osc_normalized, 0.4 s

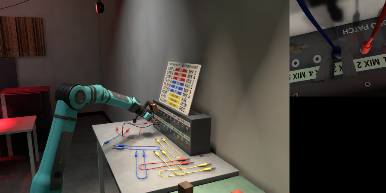R 707 616 79, 73 14 -67, -19 98 -1, 14. Camera 390 -941 604, 15 97 -20, 99 -15 -1

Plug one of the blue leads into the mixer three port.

[0.101, 0.024, -0.006, 0.000, 0.000, -0.001, 1.00]
